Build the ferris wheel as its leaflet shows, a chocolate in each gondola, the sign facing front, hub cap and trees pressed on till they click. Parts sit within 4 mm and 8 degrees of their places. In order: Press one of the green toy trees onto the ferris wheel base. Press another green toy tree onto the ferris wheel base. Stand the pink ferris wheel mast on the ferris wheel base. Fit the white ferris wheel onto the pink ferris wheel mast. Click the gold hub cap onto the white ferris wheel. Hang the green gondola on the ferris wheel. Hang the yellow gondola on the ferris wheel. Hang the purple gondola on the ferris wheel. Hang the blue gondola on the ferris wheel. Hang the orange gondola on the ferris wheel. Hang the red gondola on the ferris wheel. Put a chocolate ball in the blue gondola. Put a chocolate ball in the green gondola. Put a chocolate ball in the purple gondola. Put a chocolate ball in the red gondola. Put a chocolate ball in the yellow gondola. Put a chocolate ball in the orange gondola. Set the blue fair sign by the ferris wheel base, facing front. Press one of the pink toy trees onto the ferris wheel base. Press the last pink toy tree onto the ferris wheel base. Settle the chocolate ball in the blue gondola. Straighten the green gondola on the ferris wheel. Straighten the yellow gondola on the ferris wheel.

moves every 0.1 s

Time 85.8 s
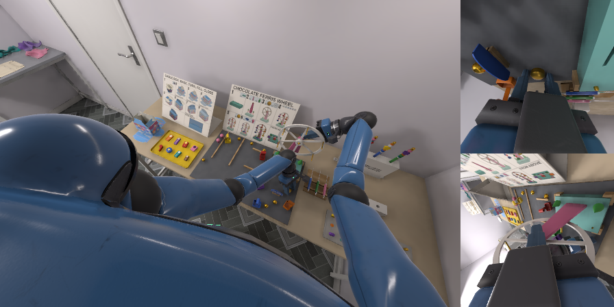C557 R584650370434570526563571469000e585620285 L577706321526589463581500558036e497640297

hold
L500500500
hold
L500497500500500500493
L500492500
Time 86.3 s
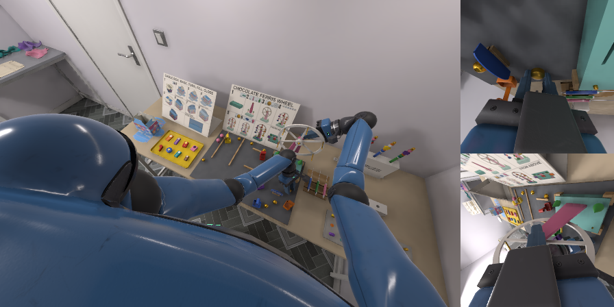C557 R584650370434570526563571469000e585620285 L577705321526589463581500558027e497640297

L500485499
L501479499
L501481499
L500491499
hold
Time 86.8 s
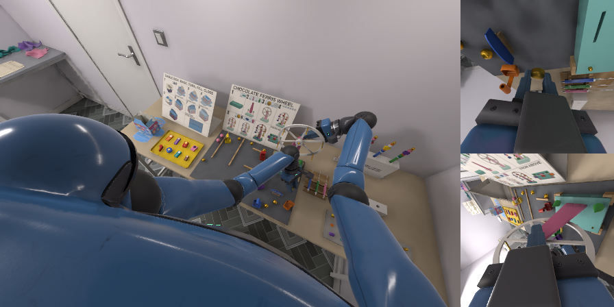C557 R584650370434570526563571469000e585620285 L577697321526589463581500558026e496641297

L500500500
hold
hold
L499493505507500497500
L498486510514500493500
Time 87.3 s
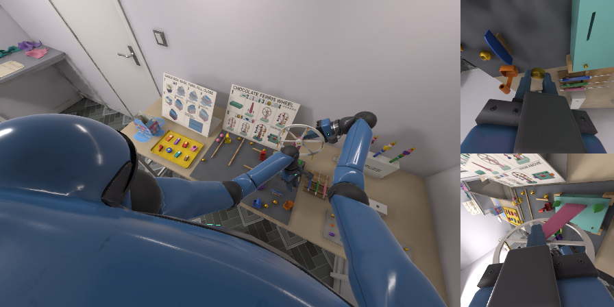C558 R583650370434570526563571469000e585620285 L577695322529591470581493558026e495642295

L498483511516500492500
L498483511516500492500
L499483511516500492500
L500484511516500492500
L500484512516500492500
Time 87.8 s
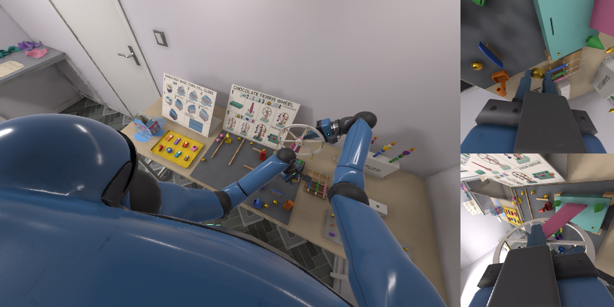C557 R584650370434570526563571469000e585620285 L576686329543590499578463551026e486648288

L499483512516500491500
L499482511516500491500
L499482511516500492500
L500481511516500492500
L500481511516500492500
